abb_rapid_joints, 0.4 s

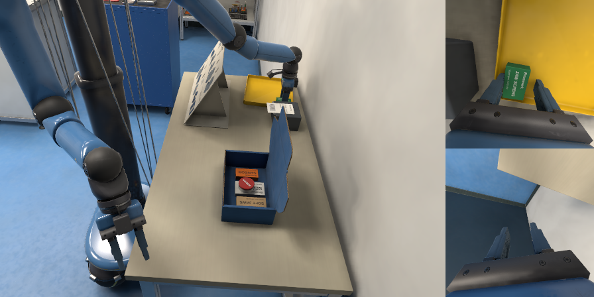R joints -11 18 86 -8 -70 14, 664 -127 1032, 57 -2 -82, 3 100 0, 44. L joints 83 38 37 0 -76 -30, 148 766 907, 1 0 -100, -80 59 0, 62. Torso joints 840. Base. Camera 1038 -158 1677, -62 41 -67, 51 86 6
T_ROB_R: MoveAbsJ [-11.5,18.2,86.4,-8.0,-70.5,13.7], vmax, fine, tool0;
T_ROB_R: g_MoveTo 43.7;
T_ROB_L: MoveAbsJ [83.1,38.5,37.4,0.4,-75.7,-29.7], vmax, fine, tool0;
T_ROB_L: g_MoveTo 61.5;
Set_torso [840.3];
Set_base [0.0,0.0,0.0];

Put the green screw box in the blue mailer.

T_ROB_L: MoveAbsJ [83.1,39.3,34.8,0.3,-73.7,-29.7], vmax, fine, tool0;
Set_base [0.0,0.1,0.0];
